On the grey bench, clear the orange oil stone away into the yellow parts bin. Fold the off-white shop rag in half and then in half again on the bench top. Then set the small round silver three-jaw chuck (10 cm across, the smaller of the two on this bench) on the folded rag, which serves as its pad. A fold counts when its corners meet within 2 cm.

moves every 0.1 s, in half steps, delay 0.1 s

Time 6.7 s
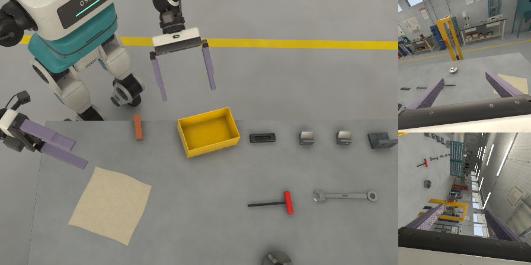C567 R450707321592500462500400500128e321708381 L514729376527547416404509474128e526712500

L498516511504494512500
hold
L500500500502500501500
hold
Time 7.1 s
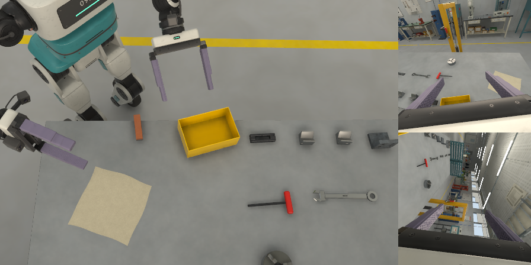C567 R450707321592500462500400500128e321708381 L514733378526553420405500469128e526713500

hold
R500500500
R500504500 L500504500
R500512500e500514500 L500512500e501508503
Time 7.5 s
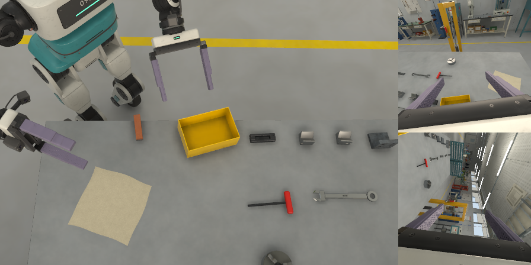C567 R450707321592500462500400500128e321708381 L514733378526554420405500469128e526713499

R500522500e500522500 L500522500e501520503
R500528500e500528500 L500528500e499530502
R500536500e500538500 L500536500e502536501
R500544500e499548497 L500544500e502542501
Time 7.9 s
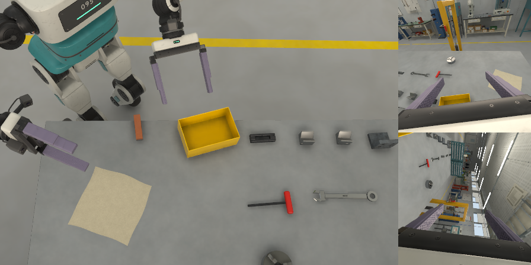C567 R450713321592500462500400500128e321712381 L514739378526554420405500469128e526717500

R500548500e498552496 L500548500e502546501
R500546500e499548497 L500546500e502544501
R500540500e500542500 L500540500e500540500
R500542500e500542500 L500542500e500540500
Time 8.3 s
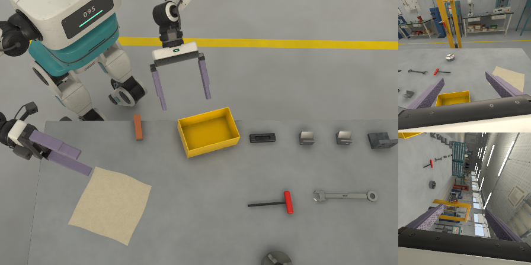C567 R450723321592500462500400500128e320723380 L514749378526554420405500469128e526726500

R500542500e500542500 L500542500e500542500
R500540500e500538500 L500538500e500540500
R500536500e502534501 L500536500e500538500
R500538500e500538500 L500540500e500540500
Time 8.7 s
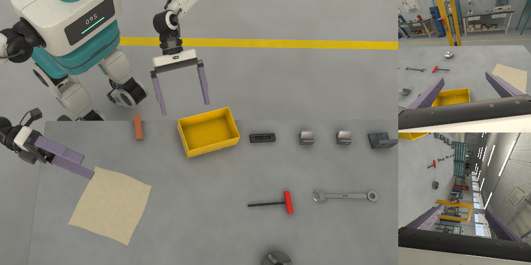C567 R450732321592500462500400500128e320732380 L514758378526554420405500469128e526735500

R500540500e500540500 L500540500e500540500
R500542500e500542500 L500540500e500540500
R500540500e500538500 L500538500e499540502
R500540500e500540500 L500542500e500540500
